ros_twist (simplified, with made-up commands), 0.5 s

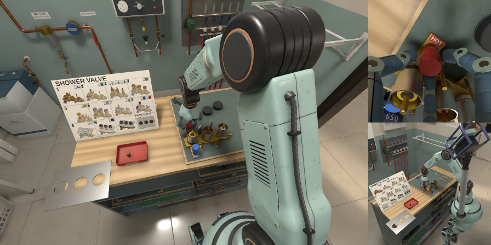R 469 31 71, -1 0 -100, 4 -100 0, 40, tips 0 -28 146, 24 14 146, -24 14 147. Base. Head -17 52. Camera 44 188 669, 59 -18 -78, -30 -96 0

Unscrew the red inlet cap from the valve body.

twist: {linear: {x: 0.000, y: 0.000, z: 0.000}, angular: {x: 0.00, y: 0.00, z: -0.07}}
gripper: {position: 0.031}
thumb: {thumb_x: 0.000, thumb_y: 0.007, thumb_z: 0.002}
index: {index_x: -0.006, index_y: -0.004, index_z: 0.002}
middle: {middle_x: 0.011, middle_y: -0.006, middle_z: 0.001}
cmd_vel: {linear: {x: 0.000, y: 0.000}, angular: {z: 0.000}}
head: {pan: 0.00, tilt: 0.00}
